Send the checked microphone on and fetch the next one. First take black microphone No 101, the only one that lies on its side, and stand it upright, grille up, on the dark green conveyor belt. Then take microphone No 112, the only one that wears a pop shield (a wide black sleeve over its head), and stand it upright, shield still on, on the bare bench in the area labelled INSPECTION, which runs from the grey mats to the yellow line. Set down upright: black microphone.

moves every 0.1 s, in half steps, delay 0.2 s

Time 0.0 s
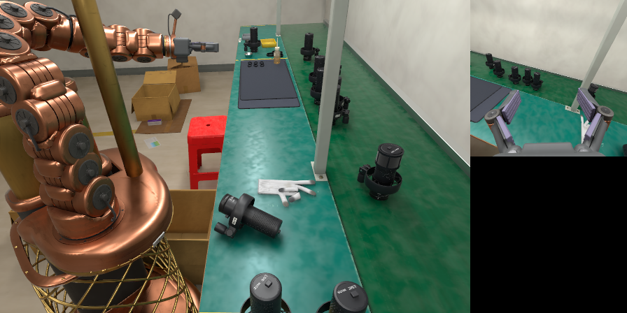C534 R484563505597512521523481405096e377534458

hold
R487494500501500502500
R468486503504500505500
R446478503506500511500
R429472501507500515500
R414470496508500519500
R403474492507500525500
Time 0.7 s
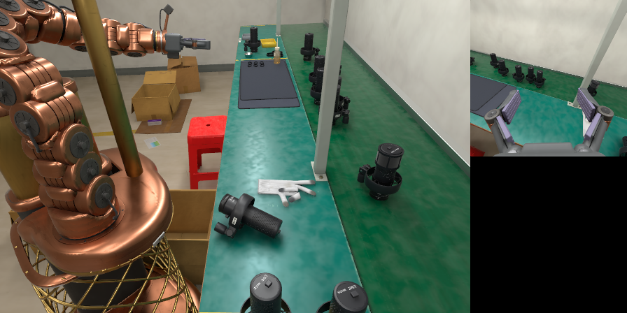C534 R475560505596516522524485404096e375528454

R399478487506498529500
R397482481506498529500e490450428
R399486474504496530500e476466429
R398490473503494532500e466478430
R398492467501492533500e457488429
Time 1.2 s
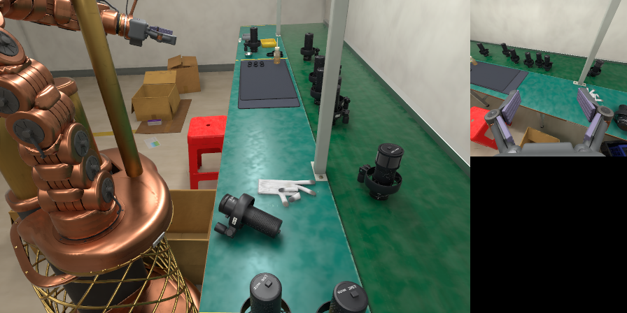C534 R449554502589536526529498404096e373511434

R397492466501490533500e453496427
R400492460500490531500e459500428
R402494453500488531500e466500427
R406494448498488530500e473500426
R408492444497488528500e477500428
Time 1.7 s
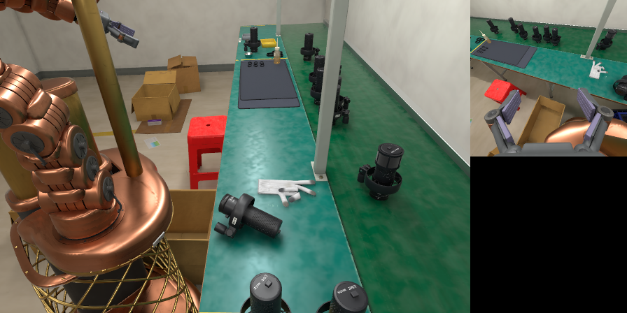C534 R422552492573559534537508407096e362508415

R414492436496490529500e483500426
R419492429496490529500e489500426
R428490422496492527500e486506426
R437490417495494525500e480514431
R451490411496498524500e475520435
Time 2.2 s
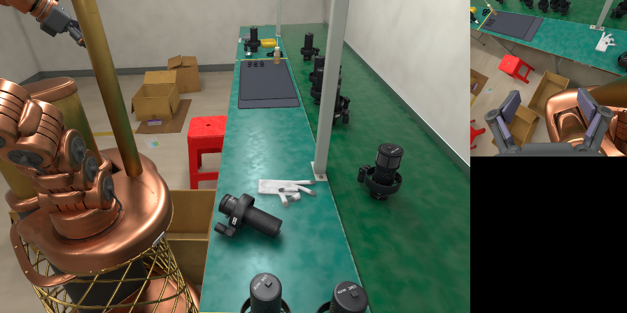C534 R400549475552575541543518412096e356510393

R466490404496502524500e469522440
R483492400499506524500e464524447
R503496402501510523500e477514449
R521502405499516521500
R539510409498520517500
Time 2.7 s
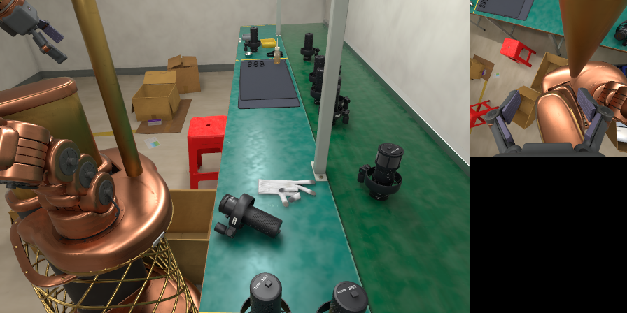C534 R390547450536584542539527412096e349516375

R552522416497522515500
R563532422495524512500
R568540429491524508500
R569548433488524505500
R570552443485520504500
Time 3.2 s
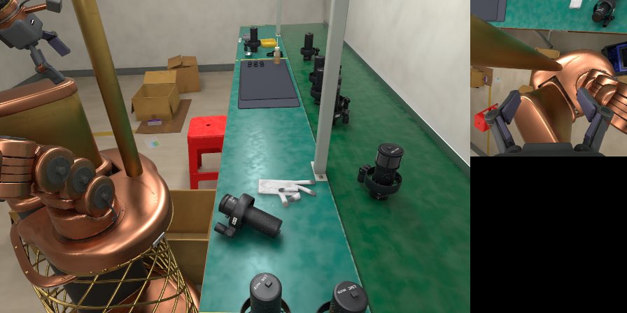C534 R403552427530588536519531407096e353516360

R569552451481518502500
R563550457481516502500
R555542466483512501500
R550536472486508501500
R546534478487506503500
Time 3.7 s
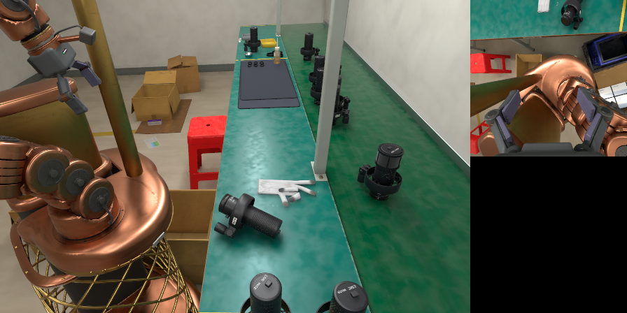C534 R419566414530594519503519402096e365514355

R543530480487506503500
R543528486490506503500
R541528487491506505500
R541528487491506505500
R544530487491506508500
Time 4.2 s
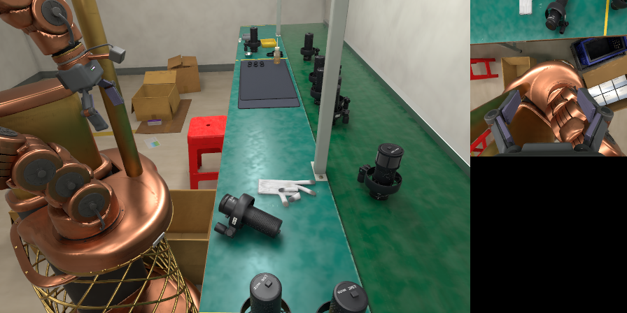C534 R431575409526596507497508400096e380512355

R552534488492506512500
R558536489493508514500
R564540489495512517500
R571544489498514520500
R576546489499516521500
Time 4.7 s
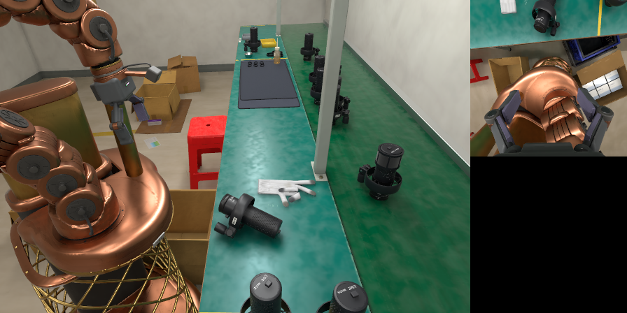C534 R444584406516599498491500400096e395513361

R576546489501518523500
R578546488499518521500
R579548489501518520500
R580548491502518519500
R585552493501516517500
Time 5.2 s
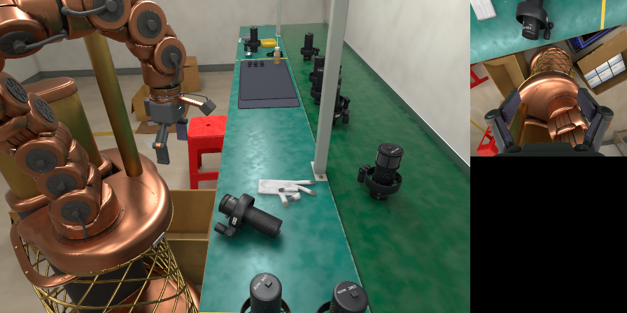C534 R465596403493600498476496403096e424514367

R587554493501516517500
R589556495500514516500
R590558496499512511500
R590558499499508508500
R590558499498506507500
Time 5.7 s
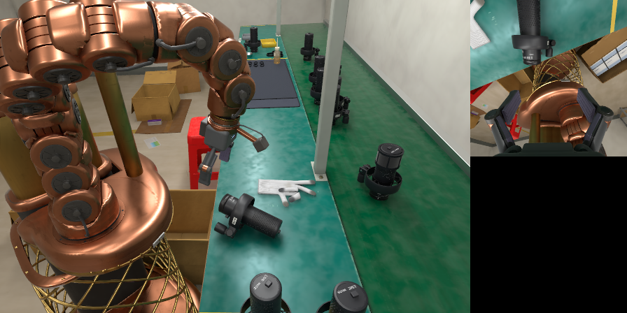C534 R487610400475597503463493408096e455523371

R587556499498506504500
R581554498496504501500
R566546498
R551536499496500498500
R531520500
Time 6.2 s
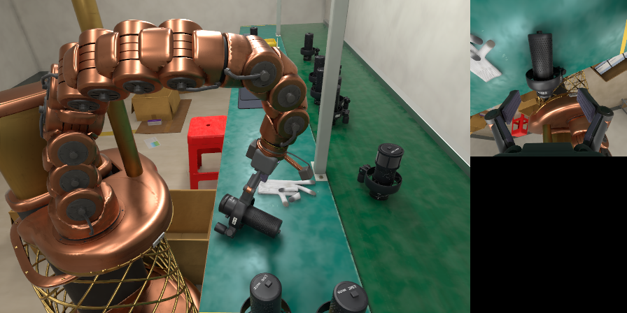C534 R510625399468595503458489410096e479535381

hold
hold
hold
hold
hold
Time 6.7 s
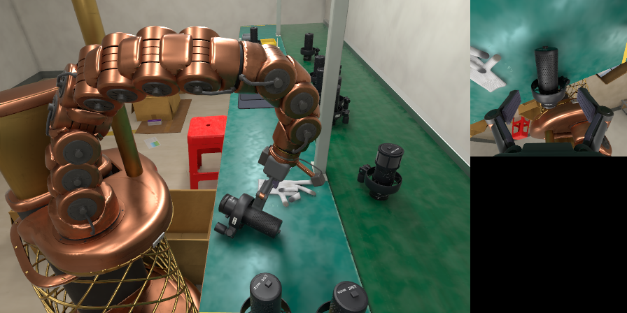C534 R515629399468595502458488410096e486539386

R497514500500500503500
R494530499499500506500
R492544499499500508500
R489552499500500510500
R489556499500500510500
R489554499499500508492
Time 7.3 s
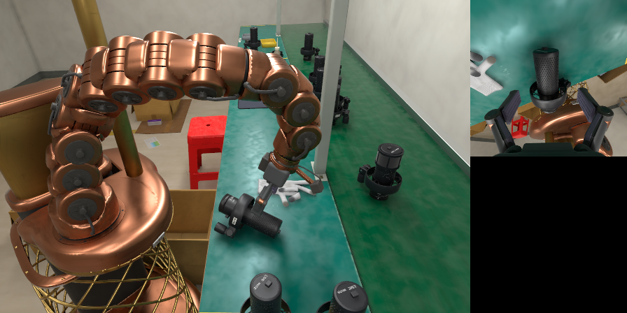C534 R514635399465593502458486410096e488543387

R489548499499500506500
R490538500500500503481
R493528501
R496520501
R499512498
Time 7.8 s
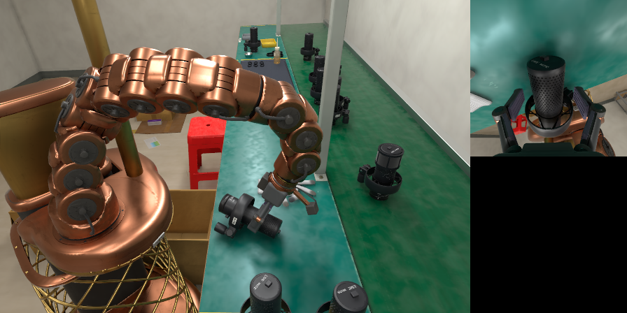C534 R511648399458591502459483410082e494553388

hold
hold
R500498500500500500465
R500500500
hold
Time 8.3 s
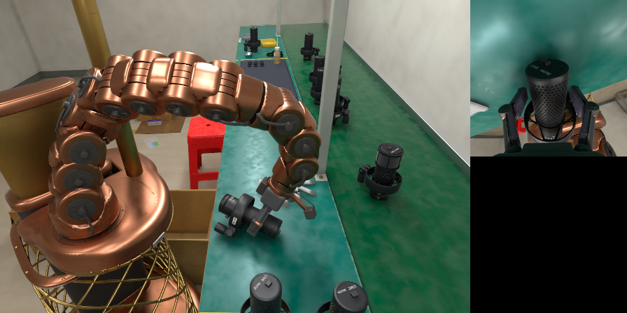C534 R510651399458591502459483410076e494554388

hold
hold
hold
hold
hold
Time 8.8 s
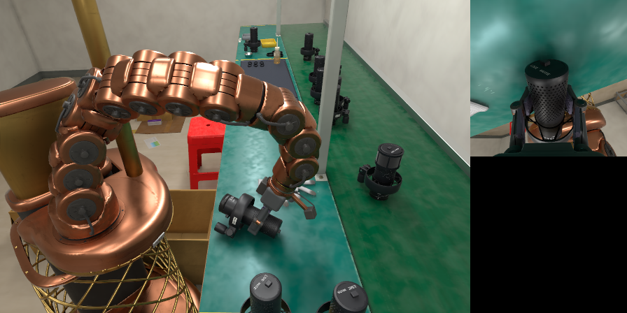C534 R511651399458591502459483410053e494554388

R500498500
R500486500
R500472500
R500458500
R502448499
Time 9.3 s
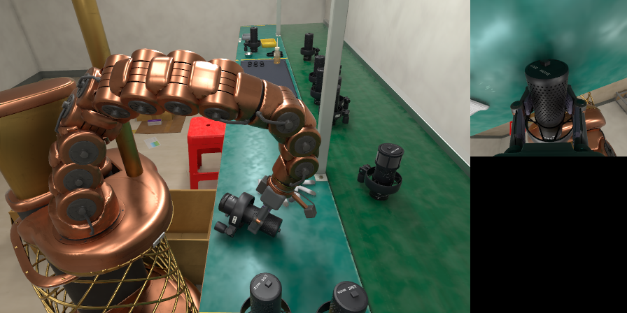C534 R511649399458591502459483410052e494554388

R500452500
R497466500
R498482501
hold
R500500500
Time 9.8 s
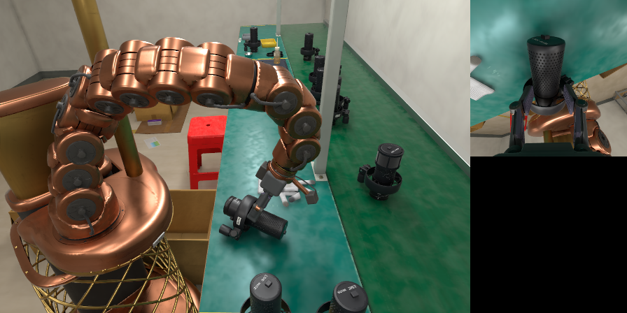C534 R511639399459591502459483410055e491546388

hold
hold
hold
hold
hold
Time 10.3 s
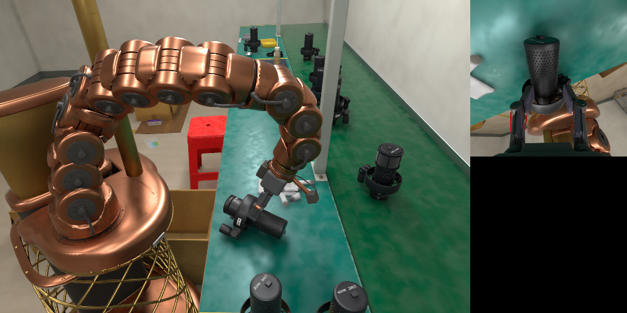C534 R511638399458591502459483410051e491546388

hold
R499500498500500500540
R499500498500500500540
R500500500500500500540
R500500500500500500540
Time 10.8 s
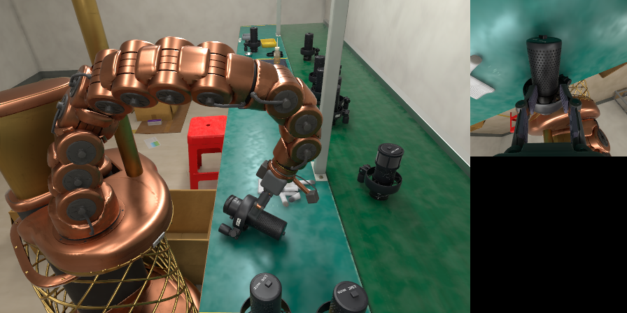C534 R511638399458591502459483410044e491546388

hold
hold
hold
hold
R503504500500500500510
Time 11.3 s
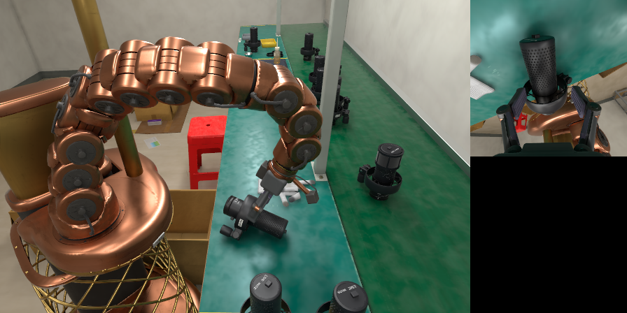C534 R511638398458591502459483410084e491546388

R509514498500502500500
R512526495e509528505
R513534494500502500500
R513536497500504500500
R509536495
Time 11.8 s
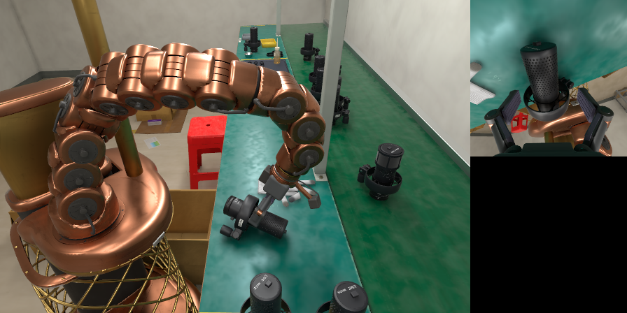C534 R512642398457590503458483411096e492549388

R502532499499500498490
R497524500
R497514500502500499500
R499506498
hold
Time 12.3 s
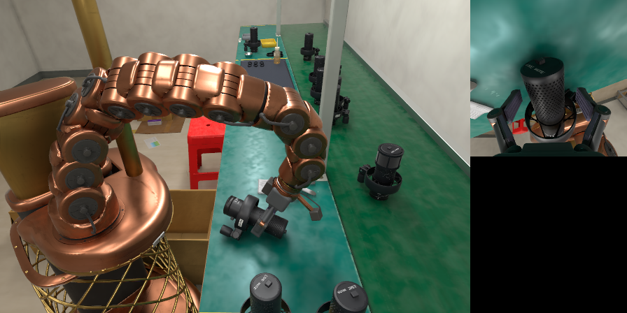C534 R514651397457590503457483411090e496556389

R500498500500500500460
R500498500500500500460
R500500500500500500460
R500500500500500500465
hold
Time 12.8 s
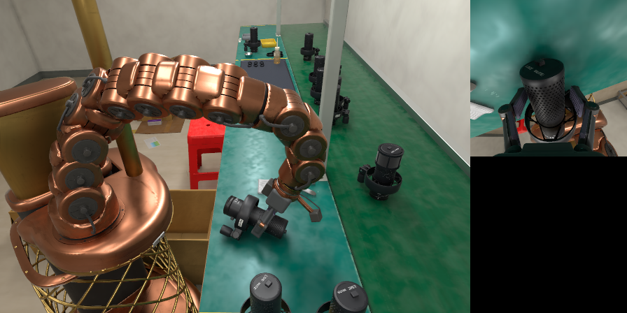C534 R514651397457590504457483411072e496556389

hold
hold
hold
hold
R500490500
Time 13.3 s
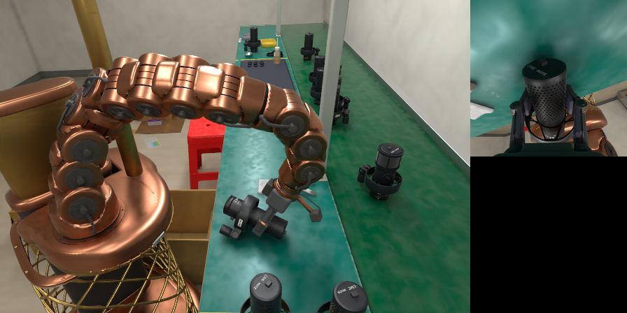C534 R514651397457590504457483411054e496556389

R499476498
R499460498
R500450500
R501452502
R500462500
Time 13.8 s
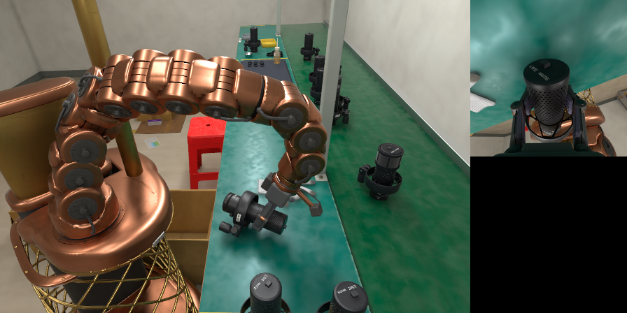C534 R513645397458591503457483411052e494553388

R500478500
hold
R500498500
hold
R500498500500500500500
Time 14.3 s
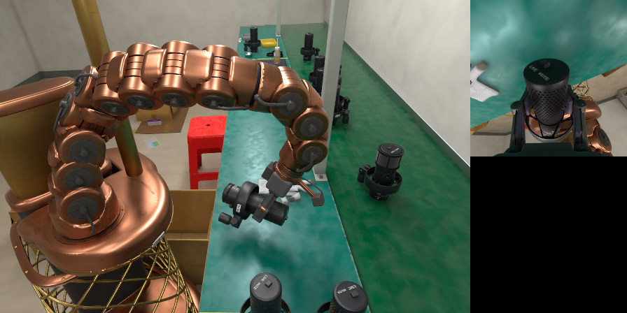C534 R514639397458591503457483411052e493548388

R509494498501498494500
R520488496500494487500
R533480493501492479500
R546476493500490472500
R552474491500488469500
R555474491501486466500
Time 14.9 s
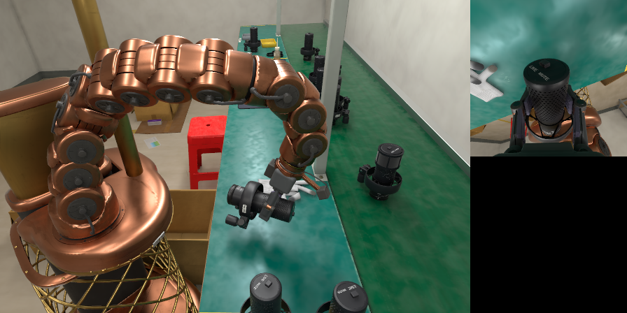C534 R519636397469595501460488409052e491545388

R556472490502486465500
R555470491502488465500
R556474490502488465500e471486474
R559480490501486463500e474496475
R561486492501486463500e481498477
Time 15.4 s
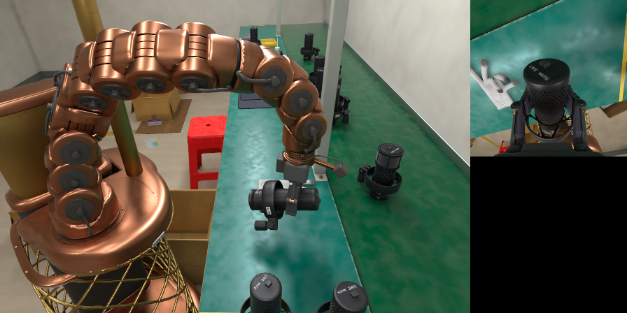C534 R534629394499600499469499405052e484537384

R561488492501486463500
R561492489501486463500
R561492492502486465500
R561492492502486465500
R564492489501486463500
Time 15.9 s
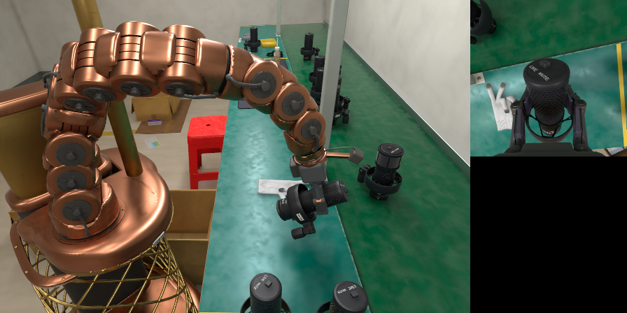C534 R550627392531595501482507402052e480537379

R562492491501486463500
R562494491501486463500
R561492489501486463500
R561492489501486463500
R558492489502486465500
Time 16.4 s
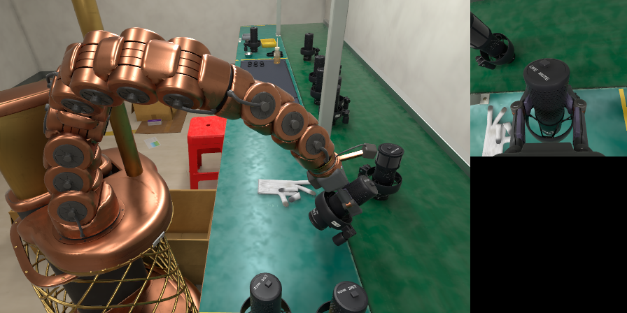C534 R567626390560580506497510401052e481541374

R555494491501486466500
R555492491501486466500e534514511
R556498493501484466500e539528507
R556498490501486463500
R548500492501486463500
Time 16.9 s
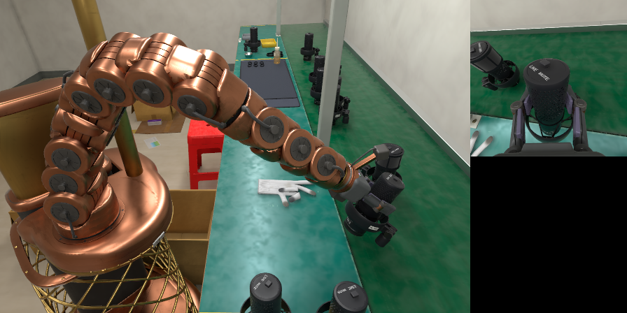C534 R583624388580559515513508401052e487545374

R536512491501488466500
R525518493500488469500e531562485
R515526496501490476500e528556493
R507532496500494484500e523548499
R500524497500498490500e515534503
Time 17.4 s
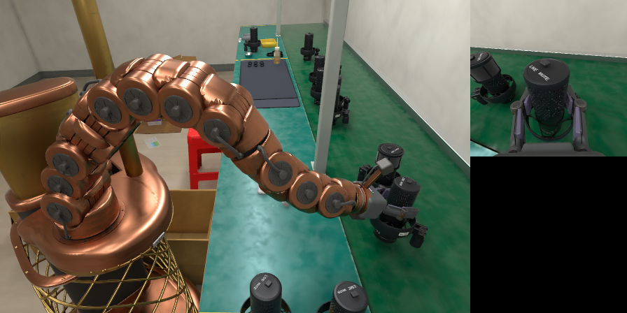C534 R593627386591533525526503403052e497558372

R500520497e510522502
R500512500
hold
hold
R500498500500500500500
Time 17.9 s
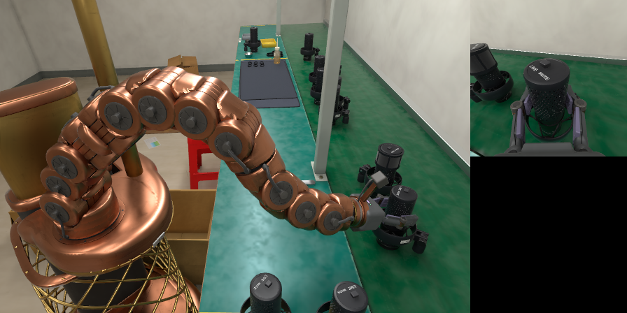C534 R594632386592528527528501404052e500566372

hold
hold
hold
hold
R500500500500500500522
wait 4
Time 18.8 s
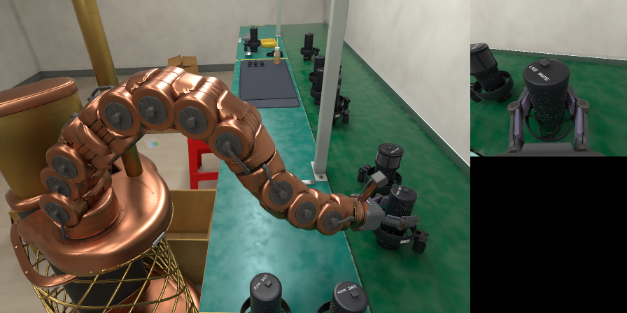C534 R594632387592528527528501404062e500566372

hold
R492498496500500500522
R475492492e487486503
R457486486e479478512
R442484486e468472518
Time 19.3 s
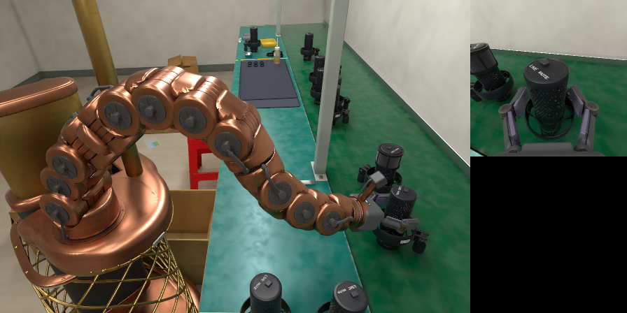C534 R592632386592528527527501404078e500566372

R436482485500496500500e466474525
R438480494e468478534
R449488511502494499500e475490542
R472490536500492497500
R494502559502492499500
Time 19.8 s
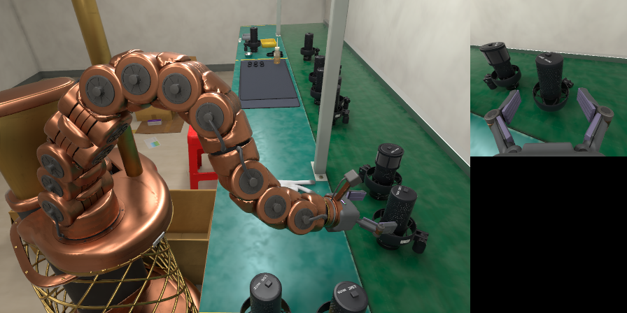C534 R577628383592528527528501404096e492559378

R512508581502492499500
R521508592500492497500
R525510593500492497500e515526578
R525510591500492497500
R523508585500492497500
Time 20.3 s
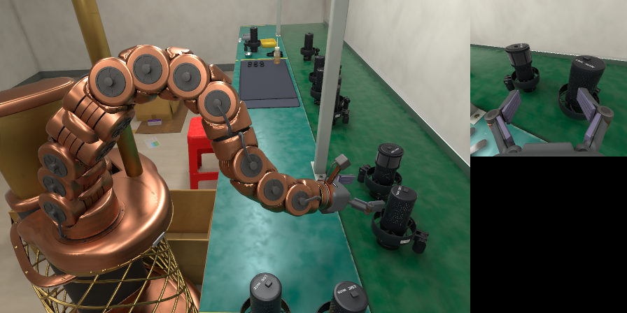C534 R578628402591525534535500406096e492561392

R518506573
R515504560500496500500
R510502541500496500500
R504502517
hold
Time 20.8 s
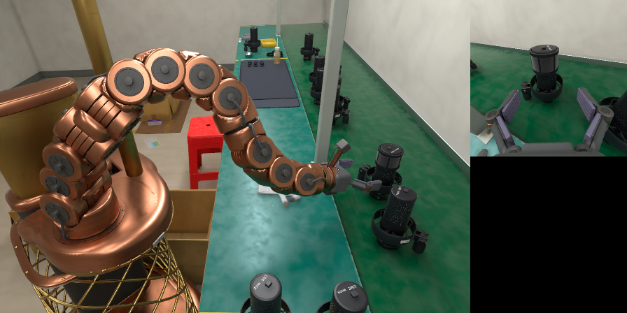C534 R584630422589524539540500408096e495566407

hold
hold
R512502505
R529506513
R542512517
R549512519
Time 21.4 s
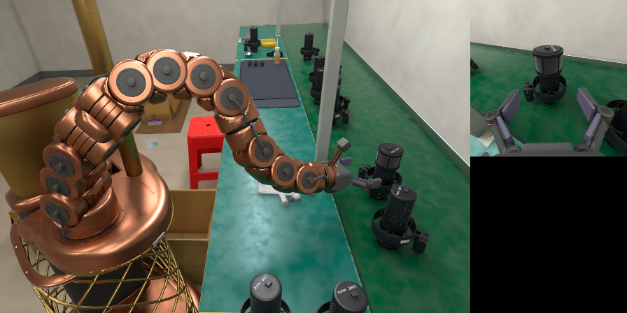C534 R585631423589524540541500409096e496567409

R552512522
R550512523500500500492
R545514517
R538504515500500497480
R526506510
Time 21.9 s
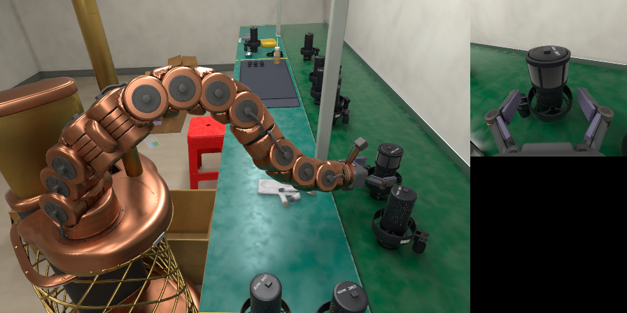C534 R598635429588525540541500409096e503574408

R519504508500502500500
hold
R503498500
hold
R502498499500500500465
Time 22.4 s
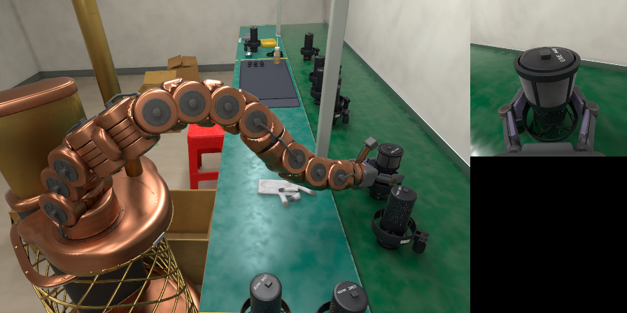C534 R605637432589524540541500409076e507578407

hold
R499500498
hold
hold
hold
